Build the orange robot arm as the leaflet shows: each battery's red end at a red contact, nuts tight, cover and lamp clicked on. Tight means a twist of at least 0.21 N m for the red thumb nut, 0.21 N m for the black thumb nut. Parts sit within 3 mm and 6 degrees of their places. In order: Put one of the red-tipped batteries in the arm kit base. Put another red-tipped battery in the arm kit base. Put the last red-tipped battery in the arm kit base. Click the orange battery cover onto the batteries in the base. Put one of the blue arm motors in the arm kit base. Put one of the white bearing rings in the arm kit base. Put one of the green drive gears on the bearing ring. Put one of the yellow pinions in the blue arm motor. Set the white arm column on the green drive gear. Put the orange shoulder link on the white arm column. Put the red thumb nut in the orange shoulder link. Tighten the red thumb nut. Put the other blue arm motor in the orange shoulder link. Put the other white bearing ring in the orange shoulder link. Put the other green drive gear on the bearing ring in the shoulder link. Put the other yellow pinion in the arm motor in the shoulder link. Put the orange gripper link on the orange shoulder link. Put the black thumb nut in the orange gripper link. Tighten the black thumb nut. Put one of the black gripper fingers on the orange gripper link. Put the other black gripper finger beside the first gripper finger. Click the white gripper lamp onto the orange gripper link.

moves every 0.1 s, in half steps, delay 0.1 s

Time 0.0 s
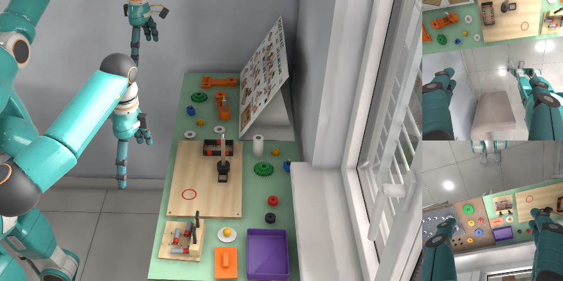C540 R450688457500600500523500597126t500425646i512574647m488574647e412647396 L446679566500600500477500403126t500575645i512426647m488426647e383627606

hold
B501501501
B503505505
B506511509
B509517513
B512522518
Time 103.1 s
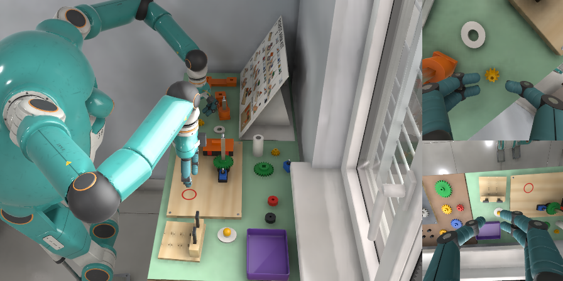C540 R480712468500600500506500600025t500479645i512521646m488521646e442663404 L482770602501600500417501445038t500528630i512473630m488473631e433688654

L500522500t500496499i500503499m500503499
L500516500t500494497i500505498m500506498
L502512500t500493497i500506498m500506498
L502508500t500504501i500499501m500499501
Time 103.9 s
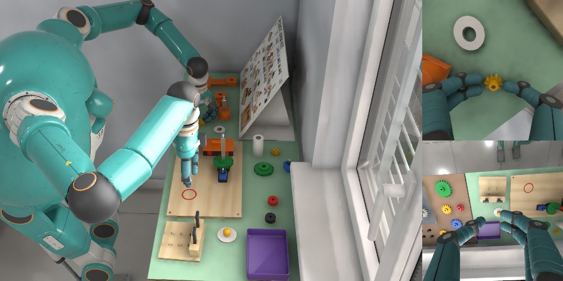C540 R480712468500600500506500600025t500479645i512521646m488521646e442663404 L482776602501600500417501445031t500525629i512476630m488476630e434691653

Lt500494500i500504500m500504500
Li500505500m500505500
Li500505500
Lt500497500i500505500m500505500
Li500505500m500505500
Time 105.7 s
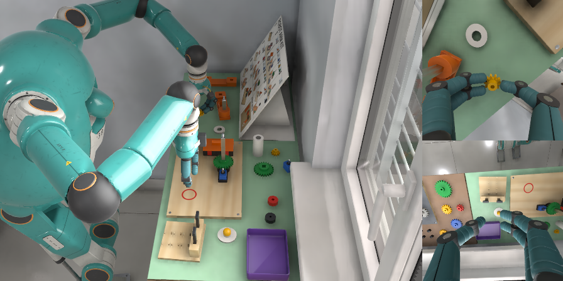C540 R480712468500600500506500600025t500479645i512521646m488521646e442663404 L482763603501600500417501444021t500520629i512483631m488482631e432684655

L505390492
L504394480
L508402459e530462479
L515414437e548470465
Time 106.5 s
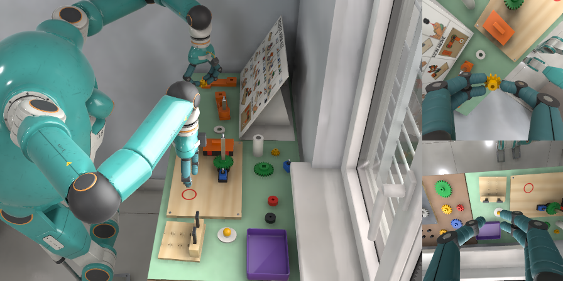C540 R480712468500600500506500600025t500479645i512521646m488521646e442663404 L487723584500600500417500444021t500520629i512483631m488482631e445669646

L525448402
L523446400
L523446402
L522448404500498500500e538462408
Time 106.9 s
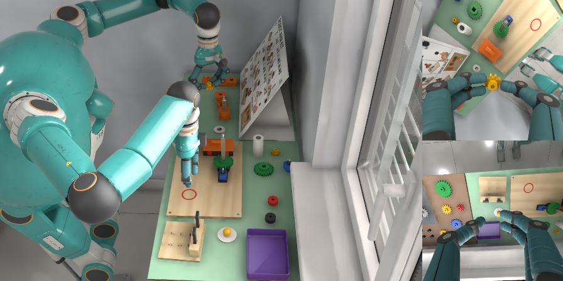C540 R480712468500600500506500600025t500479645i512521646m488521646e442663404 L492711563500600500417500444021t500520630i512483631m488482631e458665629

L522448404e528444406
L524452404e522448404
L525472402500500498500
L522498408
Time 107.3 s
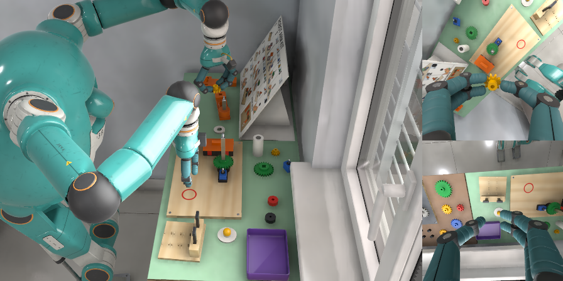C540 R480712468500600500506500600025t500479645i512521646m488521646e442663404 L498700542499600501418500443021t500520630i512483631m488482631e465655608

L517544437500498498500
L511588471
L505610492
L500610498
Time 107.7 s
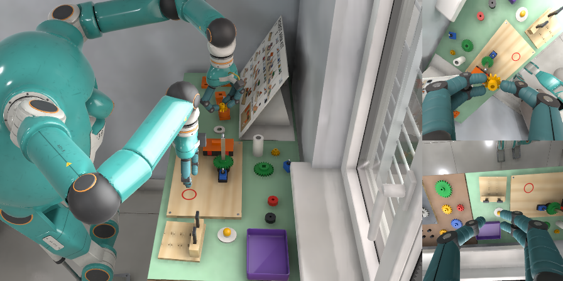C540 R480712468500600500506500600025t500479645i512521646m488521646e442663404 L502708528500600501418501442021t500520630i512483631m488482631e468659594

L500612500
L502614498
L502614498
L502610500
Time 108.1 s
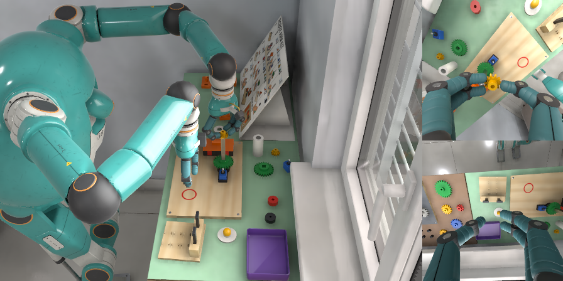C540 R480712468500600500506500600025t500479645i512521646m488521646e442663404 L502733528500600501418501442021t500520630i512483631m488482631e469672594

L500596500
L498582500
L496564500
L498548502
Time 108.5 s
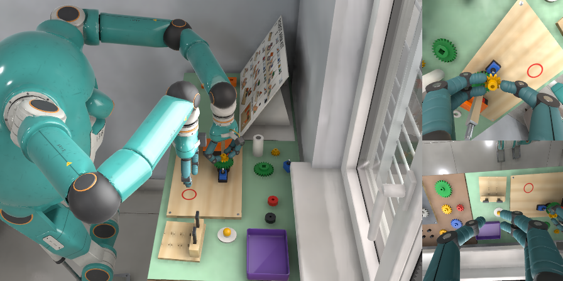C540 R480712468500600500506500600025t500479645i512521646m488521646e442663404 L502754528500600501418501442021t500520630i512483631m488482631e468684593

L500524502
L500508500
hold
L500500500
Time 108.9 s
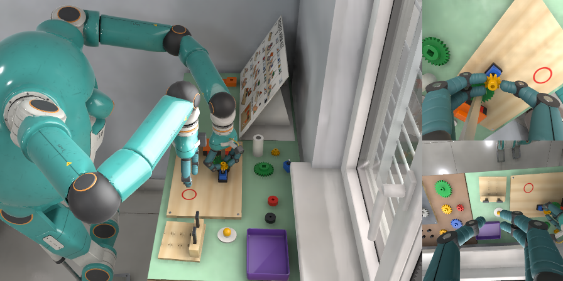C540 R480712468500600500506500600025t500479645i512521646m488521646e442663404 L502761528500600501418501442021t500520630i512483631m488482631e468687592

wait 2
L500502502500498502500
L498506502
L498510502
L500514500
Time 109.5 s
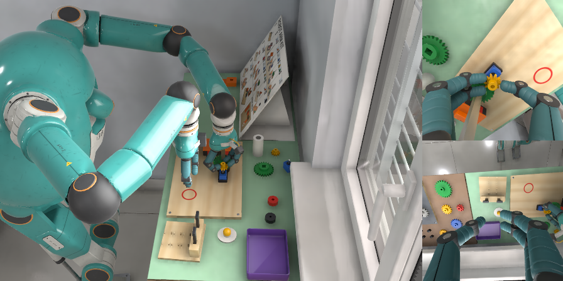C540 R480712468500600500506500600025t500479645i512521646m488521646e442663404 L501761528499600501419500442021t500520630i512483631m488482631e468688593

L500516500
L498516500
L498514502
L500510500
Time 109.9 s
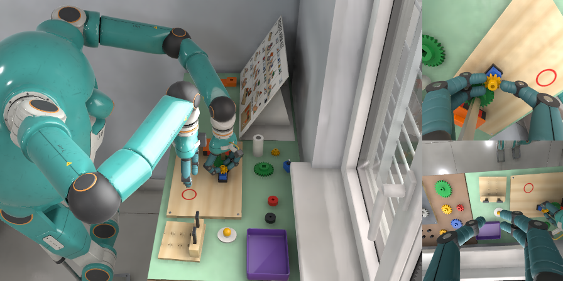C540 R480712468500600500506500600025t500479645i512521646m488521646e442663404 L501765528499600501419500442021t500520630i512483631m488482631e467689592

L500506500
hold
hold
hold
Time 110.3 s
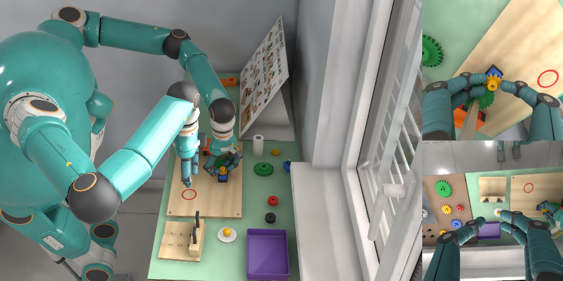C540 R480712468500600500506500600025t500479645i512521646m488521646e442663404 L501766528499600501419500442021t500520630i512483631m488482631e467690592

Lt500498499i500502499m500502499
Lt500499500i500501500m500501500
Lt500501500i500499500m500499500
Lt500502500i500497500m500497500
Lt500504500i500496500m500496500
Lt500505500i500495500m500495500
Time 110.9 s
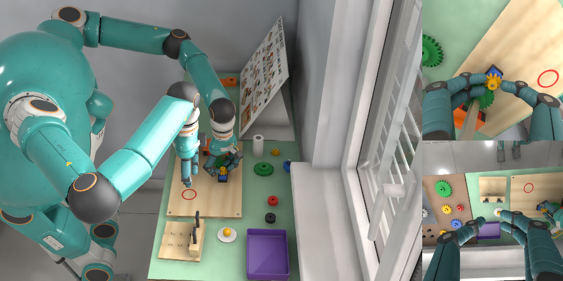C540 R480712468500600500506500600025t500479645i512521646m488521646e442663404 L501766528499600501419500442022t500521630i512482631m488482630e467690592

Li500495500m500494500
Lt500502500i500496500m500494501
hold
hold
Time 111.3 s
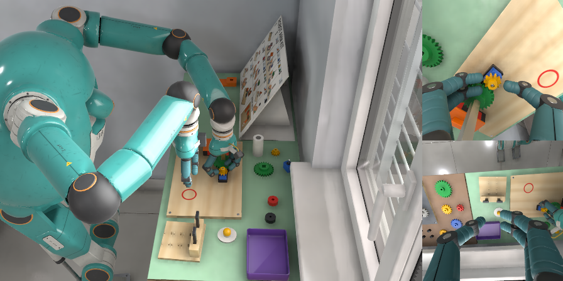C540 R480712468500600500506500600025t500479645i512521646m488521646e442663404 L501766528499600501419500442032t500526630i512477631m488476630e467690592

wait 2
L500496500
L500472498
L500442498m500501500
L500418500
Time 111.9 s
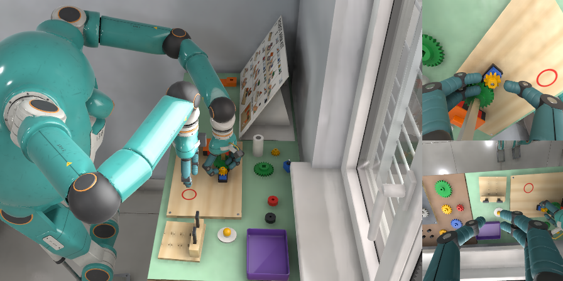C540 R480712468500600500506500600025t500479645i512521646m488521646e442663404 L501763528499600501419500442034t500526630i512476631m488474631e467689592

L500410502
L500414502
L500426500
L500444500
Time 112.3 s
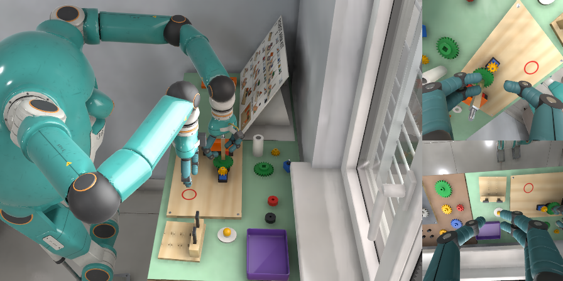C540 R480712468500600500506500600025t500479645i512521646m488521646e442663404 L501745528500600501419500442034t500526630i512476631m488475631e469679595

L500460498
L500482500
L500494500
hold
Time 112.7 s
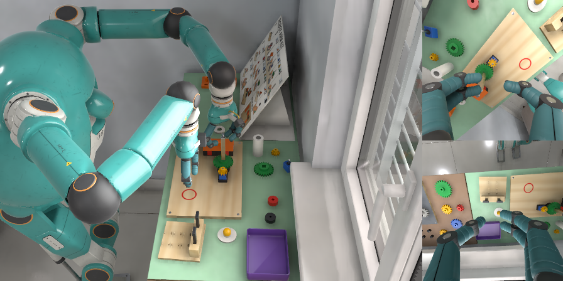C540 R480712468500600500506500600025t500479645i512521646m488521646e442663404 L501736528500600501419500442034t500526630i512476631m488475631e469674595

hold
Lt500501502i500498502m500499502
Lt500511510i500488510m500489510
Lt500527516i500470516m500471516
Lt500539514i500462514m500463514
Lt500534506i500467506m500468506
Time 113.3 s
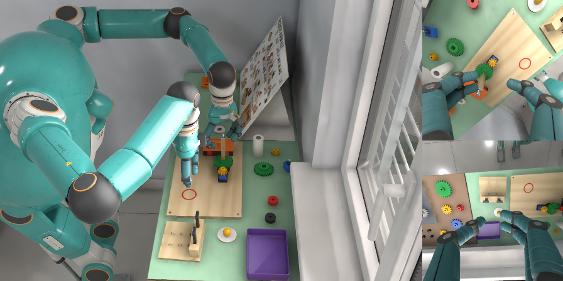C540 R480712468500600500506500600025t500479645i512521646m488521646e442663404 L501736528499600501419500442057t500537640i512463641m488463641e469674595

hold
Lt500512498i500489498m500488498
Lt500506499i500494499m500493499
hold
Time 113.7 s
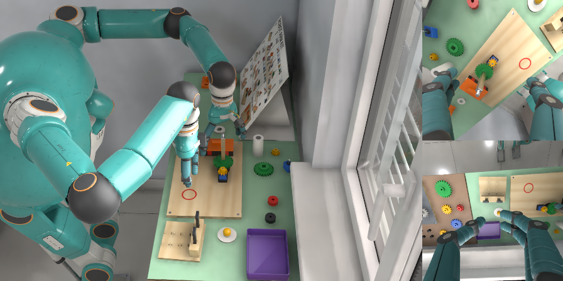C540 R480712468500600500506500600025t500479645i512521646m488521646e442663404 L501736528499600501419500442124t500572646i512430647m488430647e469674595

hold
L522492522t500490500i500509500m500509500
L543484547t500488500i500512500m500512500
L559478565500502500500t500489500i500511500m500511500
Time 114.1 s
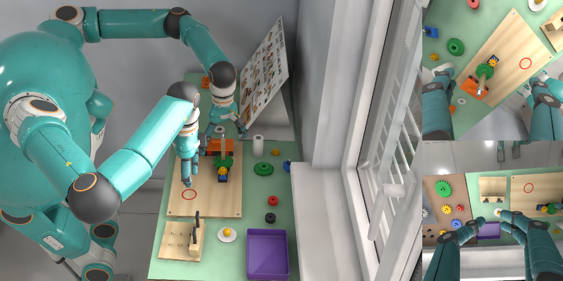C540 R480712468500600500506500600025t500479645i512521646m488521646e442663404 L503736530499600501419500442126t500573646i512428647m488428647e469674596

L569476572498504500500t500492499i500511499m500510499
L572472576498504500500t500493500i500511500m500511500
L572476576500504500500t500494500i500511500m500511500
L573492574500506498500t500494500i500512500m500512500
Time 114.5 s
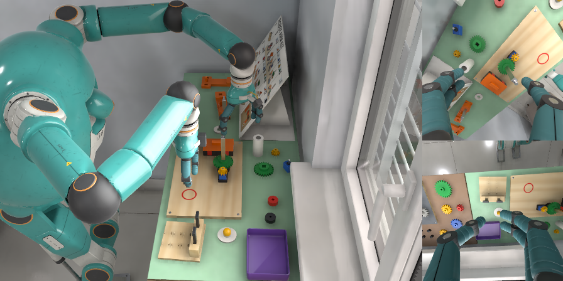C540 R480712468500600500506500600025t500479645i512521646m488521646e442663404 L517730545499600500418499443099t500559646i512444647m488443647e468671602

L567514570t500493500i500512500m500511500
L545550549500504498500t500493500i500512500m500511500
L522580524t500492500i500512500m500512500
L507586509t500492500i500505500m500510500
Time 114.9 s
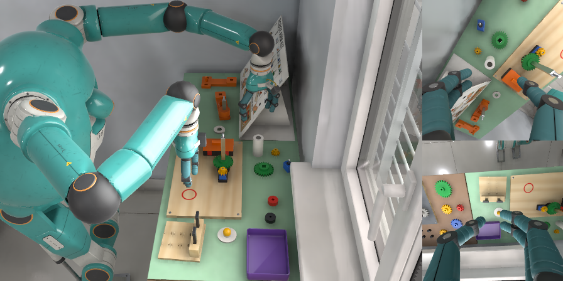C540 R480712468500600500506500600025t500479645i512521646m488521646e442663404 L530733560500600499416499446077t500552646i512458647m488457647e468673602

L502574502t500491500i500505500m500505500
L498558500t500491500i500503500m500503500
L498542500t500490500
L500522500t500494499i500507499m500507499
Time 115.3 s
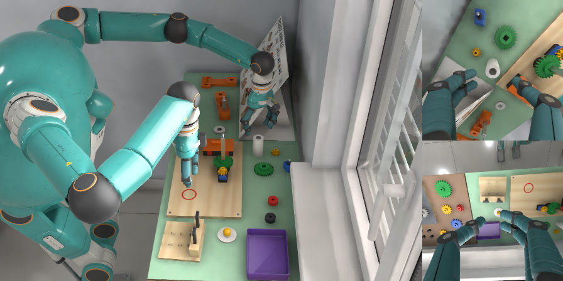C540 R480712468500600500506500600025t500479645i512521646m488521646e442663404 L531750561500600500415500447059t500542646i512465647m488465647e468681600

L500508500t500498500i500501500m500501500
Lt500493499i500505499m500505499
Lt500499500i500498500m500498500
Lm500498500
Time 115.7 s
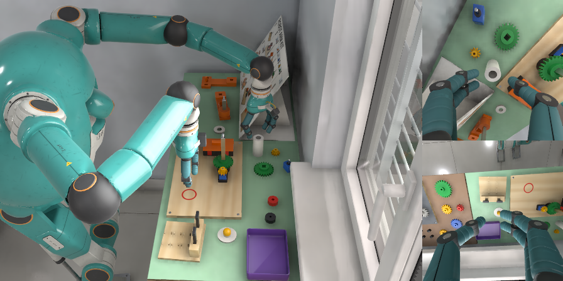C540 R480712468500600500506500600025t500479645i512521646m488521646e442663404 L531753561500600500415500447049t500535645i512469646m488469646e468683600

hold
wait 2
L498514500
L498528500
L498532500
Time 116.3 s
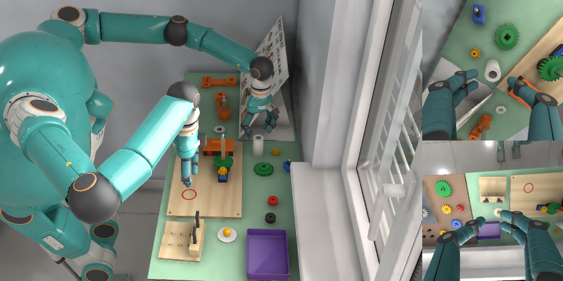C540 R480712468500600500506500600025t500479645i512521646m488521646e442663404 L531754561500600500415500447050t500535645i512467646m488467646e468683600

L500526500
L500520500
L500514500
L500510500
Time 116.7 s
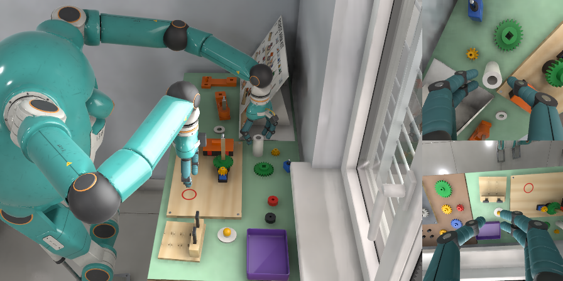C540 R480712468500600500506500600025t500479645i512521646m488521646e442663404 L530760561500600500415500447050t500535645i512467646m488467646e467687599

L500508500
hold
hold
hold
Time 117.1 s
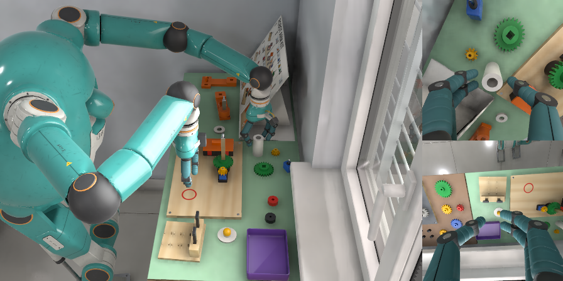C540 R480712468500600500506500600025t500479645i512521646m488521646e442663404 L530761561500600500415500447050t500535645i512467646m488467646e467687598

L500500498t500492500i500508500m500508500
Lt500488500i500511500m500512500
Lt500488500i500512500m500512500
Lt500499500i500501500m500501500
Lt500494498i500505499m500504499
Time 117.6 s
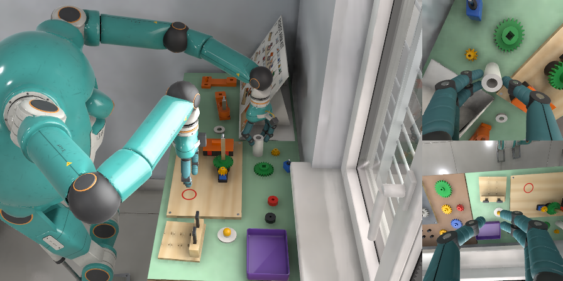C540 R480712468500600500506500600025t500479645i512521646m488521646e442663404 L530761561500600500415500447029t500524645i512477646m488478646e467687598

Lt500499500i500502500m500501500
Lt500493498i500505499m500505499
Lt500489497i500508498m500509498
Lt500485495i500511497m500511497
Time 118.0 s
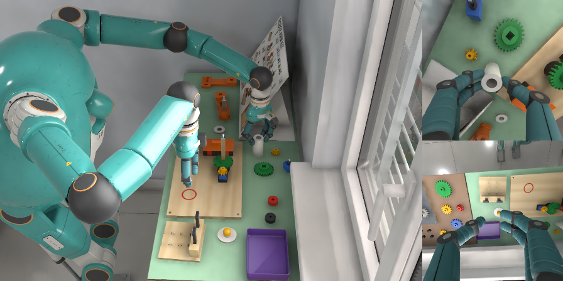C540 R480712468500600500506500600025t500479645i512521646m488521646e442663404 L530761561500600500415500447027t500522645i512478646m488479646e467687598

hold
Li500511497m500511497
hold
hold
Lt500486495
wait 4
L500484498
L500464496
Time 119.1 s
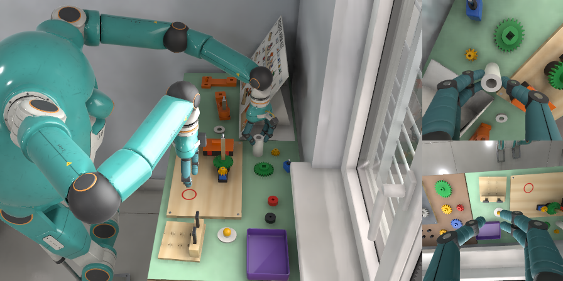C540 R480712468500600500506500600025t500479645i512521646m488521646e442663404 L530761561500600500415500447024t500521645i512479646m488480646e467687598

L494440495
L487424493500502500500
L472410481500504500500
L457408471500504500500
